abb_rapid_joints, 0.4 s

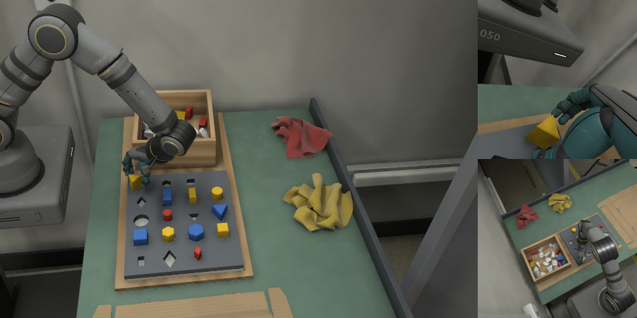R joints -4 35 -16 108 -152 -79 27, 342 1 65, -17 -5 -98, -61 79 6, 46, tips 13 10 104, 18 68 106, 3 69 105. Torso joints 505. Base. Camera 421 -851 897, 15 72 -67, 99 -16 5
MoveAbsJ [-3.9,34.9,-15.6,107.8,-151.9,-79.1,27.4], vmax, fine, tool0;
g_MoveTo 45.7;
Set_thumb [12.9,10.3,104.2];
Set_index [17.6,68.5,105.6];
Set_middle [3.4,68.6,105.3];
Set_torso [504.8];
Set_base [0.0,0.0,0.0];

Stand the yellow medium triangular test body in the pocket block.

MoveAbsJ [-1.8,28.4,-14.2,115.6,-152.5,-72.1,12.0], vmax, fine, tool0;
g_MoveTo 46.0;
Set_thumb [13.0,9.9,104.6];
Set_index [17.5,69.3,105.8];
Set_middle [3.5,68.6,105.3];
